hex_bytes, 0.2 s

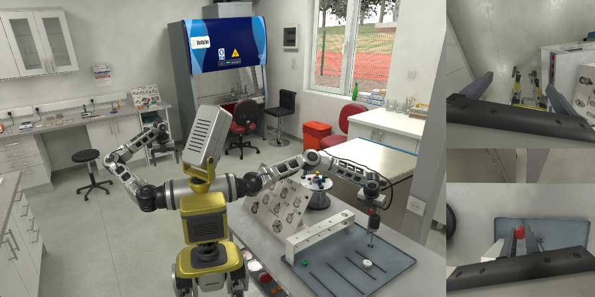R 668 862 1129, 20 96 19, 68 0 -73, 17. L -351 631 1350, 0 100 0, 99 0 14, 110. Base. Camera 1004, -3 39 92, 100 7 0

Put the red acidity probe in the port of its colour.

81380E7B4800800800FFF800800800800800800000800800800
